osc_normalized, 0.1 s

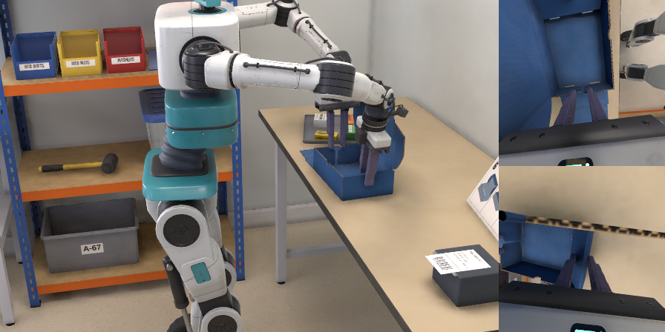R 490 -88 60, -3 20 -98, 17 -97 -20, 30. L 453 138 76, 2 -1 -100, -99 -17 -2, 27. Base. Camera 27 -1813 857, 7 92 -40, 100 -9 -2

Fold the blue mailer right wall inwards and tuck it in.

[0.001, -0.016, -0.020, -0.106, -0.019, -0.005, 0.61, 0.000, 0.000, 0.000, 0.000, 0.000, 0.000, 0.56, 0.000, 0.000, 0.000]
